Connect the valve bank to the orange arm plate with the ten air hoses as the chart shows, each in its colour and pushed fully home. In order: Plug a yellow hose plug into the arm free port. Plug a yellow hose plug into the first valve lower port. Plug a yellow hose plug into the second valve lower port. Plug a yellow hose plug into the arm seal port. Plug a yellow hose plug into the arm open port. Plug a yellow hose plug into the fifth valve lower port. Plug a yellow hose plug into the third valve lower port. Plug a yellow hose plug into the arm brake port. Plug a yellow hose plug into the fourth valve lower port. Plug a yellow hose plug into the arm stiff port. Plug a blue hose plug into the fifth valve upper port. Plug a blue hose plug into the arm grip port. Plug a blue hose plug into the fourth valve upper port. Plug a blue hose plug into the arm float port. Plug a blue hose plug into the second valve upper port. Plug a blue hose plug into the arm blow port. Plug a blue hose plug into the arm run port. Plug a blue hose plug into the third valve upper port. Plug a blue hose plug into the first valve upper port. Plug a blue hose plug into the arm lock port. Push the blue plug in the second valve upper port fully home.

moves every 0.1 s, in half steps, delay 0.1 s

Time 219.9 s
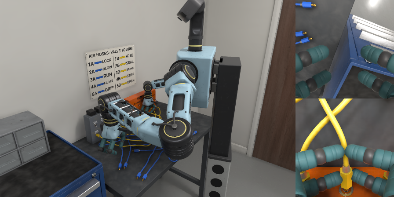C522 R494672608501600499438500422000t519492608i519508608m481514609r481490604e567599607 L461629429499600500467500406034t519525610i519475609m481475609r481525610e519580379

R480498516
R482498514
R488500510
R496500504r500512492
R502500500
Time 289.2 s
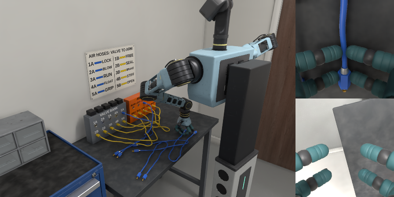C522 R611627602500600499423500437034t519475610i519525610m481525610r481475609e676540576 L552683550500600500415500553002t519508609i519490609m481487608r481513608e497592510

L500484498t500490492i500515488m500513490r500486490
L500470498t500492494i500512491m500510493r500489493e492482508
L500458496t500494495i500510493m500507495r500492495
L500444496t500496497i500507496m500504498r500495497
L498436494t500497498i500505497m500502499r500497498
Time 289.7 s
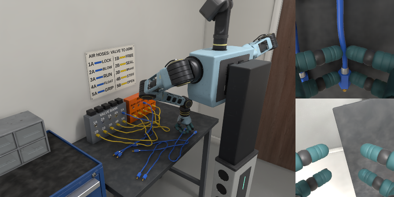C522 R611627602500600499423500437034t519475610i519525610m481525610r481475609e676540576 L552678550500600501415500553002t519509609i519490609m481487608r481513608e495588511

L498442494
L500454496i500505497
L500470496
hold
hold
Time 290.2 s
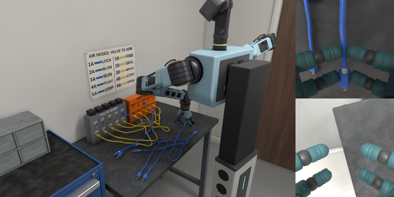C522 R611627602500600499423500437034t519475610i519525610m481525610r481475609e676540576 L552668549500600501415500553003t519509609i519490609m481486608r481514609e492584511

L500498498
hold
hold
L496488506500492500500
L490474518500480500500
L474448536500460500500
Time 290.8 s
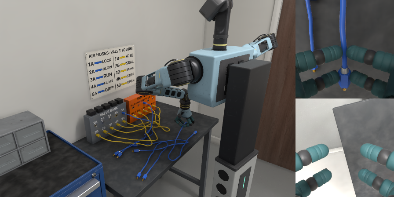C522 R611626602500600499423500437034t519475610i519525610m481525610r481475609e676540576 L551667550500600500414500550003t519509609i519490609m481486608r481514609e491584511

L459430549500444500500
L437420545500430500500
L418422531500422500500
L398428509500418500500e437464457
L386436494500416502500e431462445
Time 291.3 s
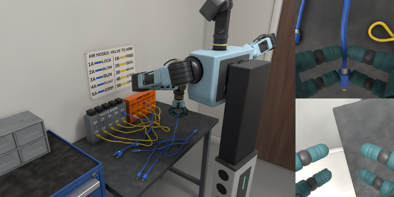C522 R611627602500600499423500437034t519475610i519525610m481525610r481475609e676540576 L539653558500600500400500507003t519509610i519490609m481486608r481514609e484578507

L378438484500416500500
L374442482498418500500
L370448478498424500500
L370458472498432502500
L366470466500444502500
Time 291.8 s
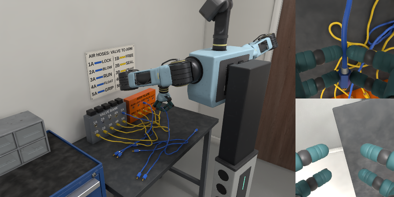C522 R611627602500600499422500437034t519475610i519525610m481525610r481475609e676540576 L514642554500600500411500454003t519509610i519490609m481486608r481514609e471572492

L365480460500456502500
L359488458500462500500
L357490458500466500500e473478418
L357494462500470502500
L360500470500472504500
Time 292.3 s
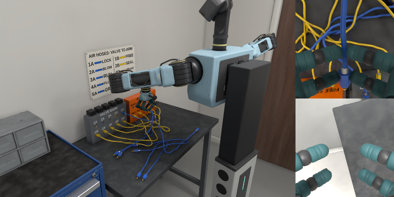C522 R611626602500600500422500437034t519475610i519525610m481525610r481475609e676540576 L486639546500600500428500431003t519509610i519490609m481486608r481514609e464568475

L364514482502476506500
L370528494504480508500
L386550504506486508500
L408564513
L434572517504496506500
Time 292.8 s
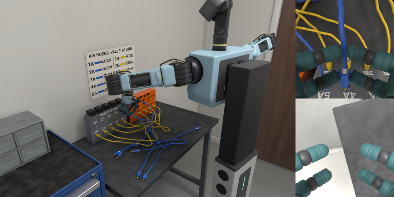C522 R611626602500600500423500437034t519475610i519525610m481525610r481475609e676540576 L461646545497600502437500422003t519509610i519490609m481486608r481514608e463569470

L458570519
L476554514
L488536510
hold
hold
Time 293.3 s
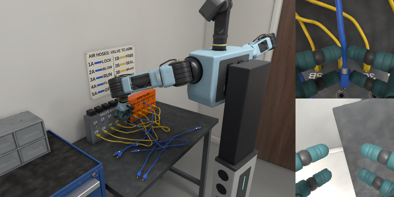C522 R611626602500600500423500437034t519475610i519525610m481525610r481475609e676540576 L455656548495600503438499422003t519509610i519490609m481486608r481514608e465574475

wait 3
L500500498
L498500502502500500500
L494500510504500504500
L490498514
L488498514504502504500
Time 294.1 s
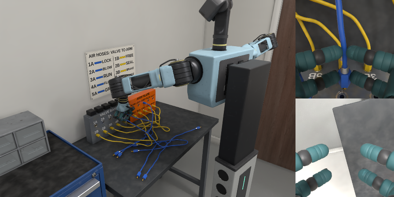C522 R611626602500600500423500437034t519475610i519525610m481525610r481475609e676540576 L454656549494600504438500422003t519509610i519490609m481486608r481514608e466574476

L488498512
L486500510e502496516
L484500510
L482500512
L482498514
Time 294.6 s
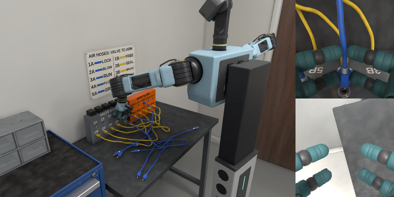C522 R611626602500600500423500437034t519475610i519525610m481525610r481475609e676540576 L451656552493600506437500422003t519509610i519490609m481486608r481514608e466574479

L480498514
L480498514
L478498516
L480500514
hold
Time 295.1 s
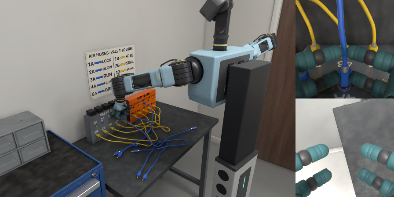C522 R612626602500600500423500437034t519475610i519525610m481525610r481475609e676540576 L449656555493600506437500422003t519509609i519490609m481487608r481513608e467574482

L492500504
L500500498
L502500494
L502500496
hold
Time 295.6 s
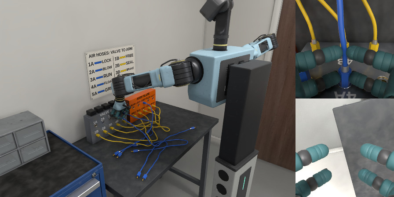C522 R611626602500600499422500437034t519475610i519525610m481525610r481475609e676541576 L448656555492600506437500422003t519509609i519490609m481487607r481513607e467574482

hold
hold
R490504490500510500500 Lt500498498i500503498m500501500r500499500
R478512482502520498500 Lt500505499i500496499m500496501r500504501
R456522471502540498500 L500500498t500513500i500488500m500490502r500510502
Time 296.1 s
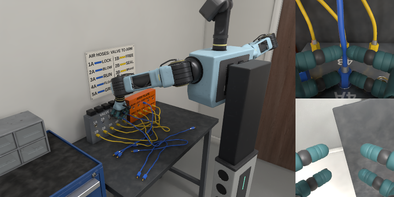C522 R611627602500600499421500439034t519475610i519525610m481525610r481475609e676542577 L448656555492600506437500422003t519509609i519490609m481487608r481513608e467574482

R437532463500558498500 L500498498t500515501i500486501m500488502r500511502
R423542453500572500500 L504488494r500509501
R417546445500580500500 L510474490t500505500
R415546433502584502500 L520454480498500498500i500497500m500498500
R415546423502586502500 L530438466496500496500
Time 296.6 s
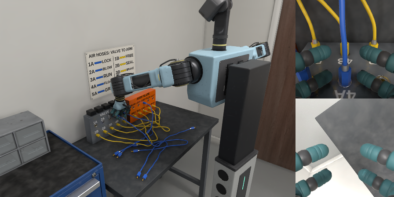C522 R597634594501600499403501477034t519475610i519525610m481525610r481475609e669561586 L449654555492600506437500422032t519525610i519476610m481475610r481525609e466573479

R419550415500586502500 L539432441494502494500
R423552413500586502500 L543434417494506492500
R427554413500586500500 L540446389494508492500e483464398
R429550415500586500500 L536456371496510494500
R425546419500586502500 L532462360496512494500
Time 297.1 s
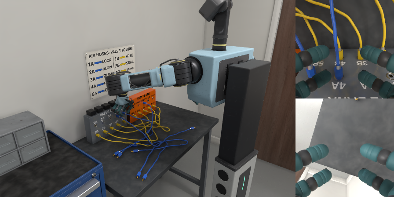C522 R582645578501600499406501535034t519475610i519525610m481525610r481475609e655586589 L456642541496600503435500424034t519525610i519475610m481475610r481525609e462566462

R423544423500586502500 L528464356496512496500
R423542429502584502500e414592469 L526468354496512496500
R427542433502578500500 L526470356496512496500
R439536447502564502500 L528472358496512496500
R455526461500548502500 L530470360494512496500
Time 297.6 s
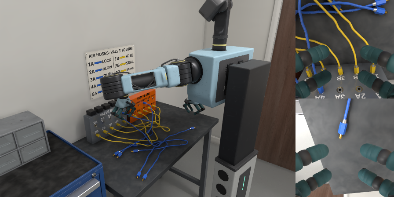C522 R566654564501600499440501580034t519475610i519525610m481525610r481475609e639604582 L461635513497600503429500430034t519525610i519475610m481475610r481525609e467560435

R474516476500528502500 L532468364494512496500
L532470372496512496500
L527474396496510496500
L521482422
L513488454498504498500
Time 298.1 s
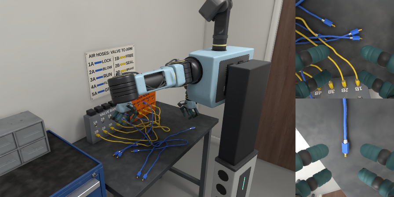C522 R562657560500600499454501589034t519475610i519525610m481525610r481475609e635607580 L467629487499600501423500436034t519525610i519475610m481475610r481525609e481554414

hold
hold
L502498496
hold
hold
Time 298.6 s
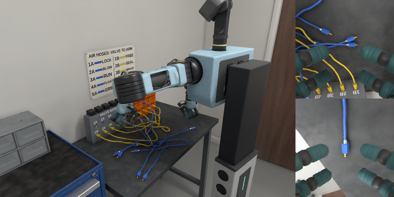C522 R561657560500600499454501589034t519475610i519525610m481525610r481475609e635607580 L467629484500600500423500436034t519525610i519475610m481475610r481525609e484553412

hold
R504500500
R506500502 L506498502
hold
R504500502
hold
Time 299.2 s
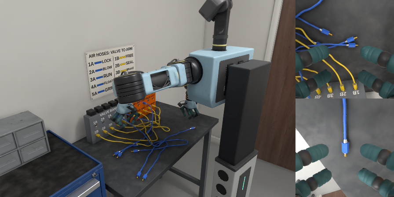C522 R562657560500600499454501589034t519475610i519525610m481525610r481475609e636607580 L468629484500600500423500436034t519525610i519475610m481475610r481525609e484553412

hold
R506524500t500504499i500497499m500496499r500504500
R508550502
R512582502t500504499i500496499
R514600502502498502500t500503499i500495498m500495498r500505498
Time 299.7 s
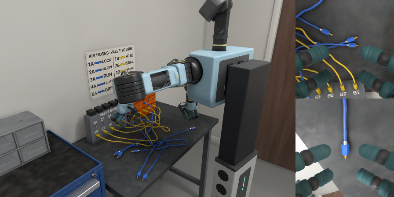C522 R563663561500600499454501589028t519478609i519522609m481522609r481478609e637608579 L468629484500600500423500436034t519525610i519475610m481475610r481525609e484553412

R512602500t500501500i500499500m500499500r500501500
R510592500
R506570500500500502500i500501501
R504548500
R502528500
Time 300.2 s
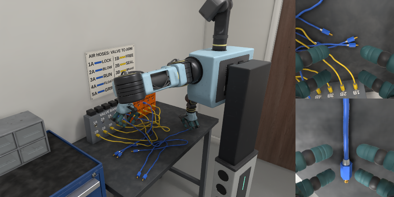C522 R564680561500600499454500589025t519479609i519521609m481521609r481480609e638610575 L468629484500600500423500436034t519525610i519475610m481475610r481525609e484553412

hold
hold
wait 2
Rt500505500i500495500m500495500r500505500
hold
Rt500505500i500495500
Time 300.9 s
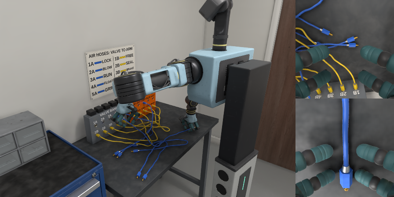C522 R564682561499600499454500589021t519482609i519519609m481519609r481482609e638611575 L468629484500600500423500436034t519525610i519475610m481475610r481525609e483553412

Rt500505500i500495500m500495500r500504500
Rt500505501i500495501r500504501
Rt500505501m500501501r500500501
Rt500505500i500495500
Rt500505500i500495500m500501500
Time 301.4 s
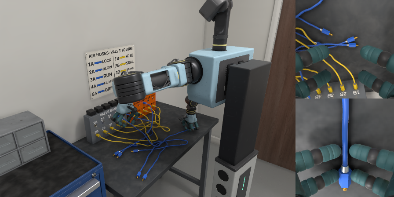C522 R564682561499600499454500589006t519490609i519512609m481515609r481485609e638611575 L468629484500600500423500436034t519525610i519475610m481475610r481525609e483553412

Rt500505500i500495500r500499500
Rt500505500i500495500
Rt500503498i500495497m500495498r500505498
Rt500507493i500488490m500488492r500513492
R502500502t500512489i500482484m500482487r500518487
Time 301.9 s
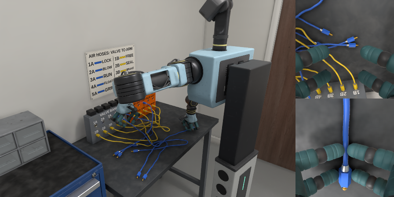C522 R564681561499600499454500589002t519492610i519510610m481515609r481486609e638611575 L468629484500600500423500436034t519525610i519475610m481475610r481525609e483553412

R502490502t500512489i500482484m500483486r500517486
R502478502t500510491i500484487m500485489r500514489
R502462500t500509493i500487490m500488492r500511492
R502450500t500507495i500490492m500491494r500508494
R502438498t500505497i500493495m500494497r500505497
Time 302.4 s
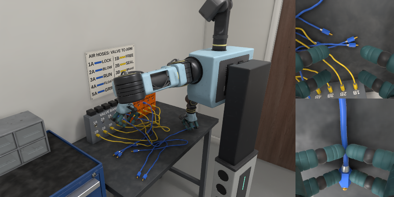C522 R564678561499600499454500589000t519493609i519509609m481513608r481488608e638610576 L468629484500600500423500436034t519525610i519475610m481475610r481525609e484553412

R502438500t500503499i500496498m500497499r500502499e500484518
R502446500t500503498
R502462500i500495497
R502478500r500504498
hold
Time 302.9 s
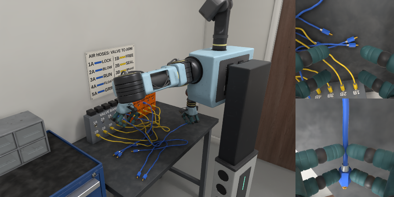C522 R564667561499600499454500589001t519492610i519510610m481514609r481487609e639607578 L468629484500600500423500436034t519525610i519475610m481475610r481525609e483553412

R502496500
hold
hold
R502492506500490500500
R502480516500476500500
R502460532500456500500
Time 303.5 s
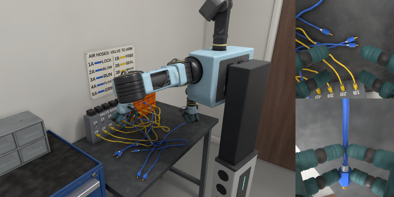C522 R564666562499600499450500586001t519492610i519510610m481514609r481487609e638607579 L468629484500600500423500436034t519525610i519475610m481475610r481525609e483553412

R501444546500436500500
R499432558500422500500
R495428564500416500500
R485432568500412500500
R473438568500412500500
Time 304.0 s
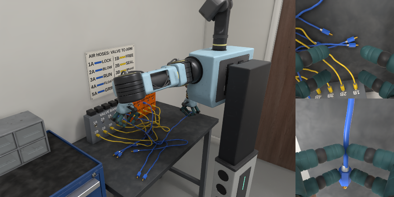C522 R563655571499600499418500557001t519492610i519510610m481514609r481487609e638598588 L468629484500600500423500436034t519525610i519475610m481475610r481525609e483553412

R463442571500410498500
R455446571500410500500
R449448573500410500500
R445452575500412500500
R433458575500412500500
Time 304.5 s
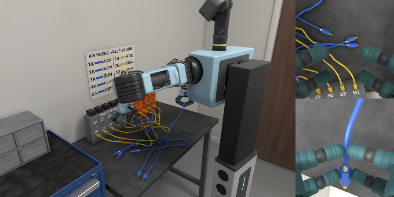C522 R555644585500600499400500498001t519492610i519510610m481514609r481487609e630592595 L468629484500600500423500436034t519525610i519475610m481475610r481525609e484553412

R419468575500412500500
R405478573500412500500
R401486573502416502500
R413490561502432502500
R435494547502450502500
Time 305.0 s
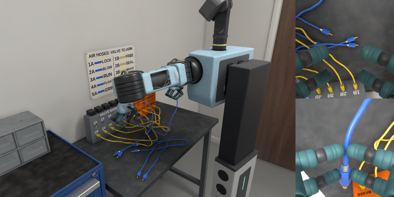C522 R536639601502600498421500439001t519492610i519510610m481514609r481487609e612587597 L468629484500600500423500436034t519525610i519475610m481475610r481525609e484553412

R462496527502470502500
L504498498
hold
R502500502502498502500
hold
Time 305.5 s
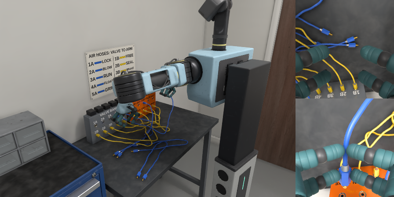C522 R530638605501600499430500429001t519492610i519510610m481514609r481487609e607585597 L468629484500600500423500436034t519525610i519475610m481475610r481525609e484553412

hold
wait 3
R506498500
B500500501
R510498502 B500501502
R512500502500502500500 B501501504
